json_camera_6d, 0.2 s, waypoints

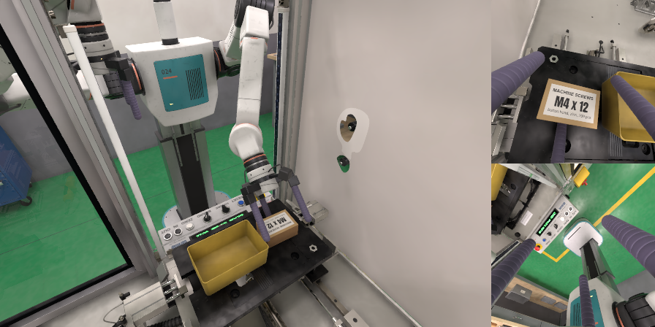R -312 -131 589, 5 81 58, -86 33 -40, 116. L 91 158 594, 37 92 -15, -67 15 -73, 116. Camera 665, -4 -81 -58
{"right": {"position": [-0.312, -0.131, 0.589], "rotation": [0.514, 0.479, -0.712, -0.856, 0.330, -0.397], "gripper": 0.116}, "left": {"position": [0.091, 0.158, 0.594], "rotation": [0.647, -0.370, -0.667, -0.667, 0.151, -0.730], "gripper": 0.116}}

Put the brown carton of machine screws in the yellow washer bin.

{"right": {"position": [-0.312, -0.131, 0.589], "rotation": [0.514, 0.478, -0.712, -0.856, 0.329, -0.397], "gripper": 0.116}, "left": {"position": [0.095, 0.163, 0.586], "rotation": [0.643, -0.376, -0.668, -0.671, 0.144, -0.727], "gripper": 0.116}}
